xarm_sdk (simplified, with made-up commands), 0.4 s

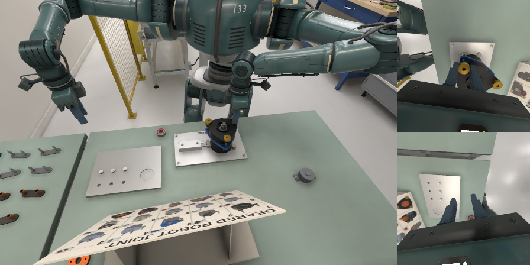R 450 -388 192, 1 0 -100, -80 -59 -1, 33. L 282 104 127, 0 1 -100, 99 14 0, 25. Base. Camera 781 85 605, -63 -15 -76, -22 97 -1
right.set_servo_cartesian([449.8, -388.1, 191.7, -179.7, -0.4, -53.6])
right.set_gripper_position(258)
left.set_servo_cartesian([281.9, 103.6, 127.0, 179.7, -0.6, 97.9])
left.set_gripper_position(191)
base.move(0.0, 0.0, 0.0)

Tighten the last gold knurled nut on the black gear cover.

right.set_servo_cartesian([450.2, -387.7, 192.1, -179.7, -0.5, -53.6])
left.set_servo_cartesian([282.8, 104.2, 126.9, 180.4, -0.5, 46.3])
left.set_gripper_position(115)
base.move(0.0, 0.1, 0.0)
